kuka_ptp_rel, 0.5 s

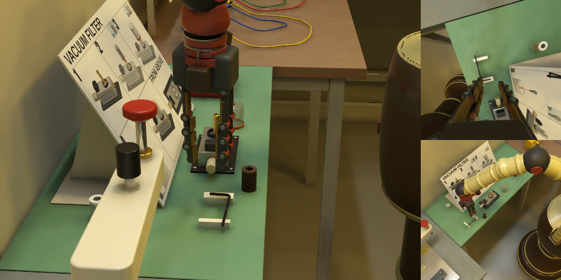R joints -54 30 23 79 -4 49 -36, 422 517 101, 2 -6 -100, 100 4 2, 38. Torso joints 255. Camera 76 1458 616, 31 -84 -44, -94 -34 -1

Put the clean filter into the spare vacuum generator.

PTP_REL {A1 -0.06, A2 16.31, A3 -7.83, A4 -19.53, A5 -2.71, A6 12.83, A7 11.11}
GRIP(40.2)
